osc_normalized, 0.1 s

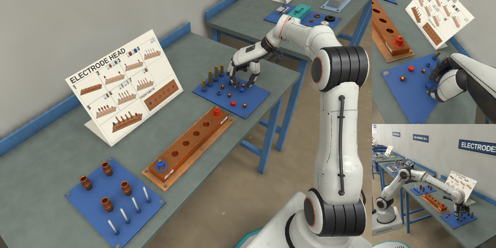R 623 -320 47, 1 -1 -100, 84 54 0, 26, tips 21 43 177, 33 90 178, 9 91 178, -14 57 94, -30 56 85. Base. Camera 46 449 826, 54 -41 -73, -66 -75 -7

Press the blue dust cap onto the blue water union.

[0.001, -0.001, -0.036, 0.000, 0.000, 0.000, 0.61, 0.000, 0.000, 0.000, 0.000, 0.000, 0.000, 0.000, 0.000, 0.000, 0.000, 0.000, 0.000, 0.000, 0.000, 0.000, 0.000, 0.000, 0.000]
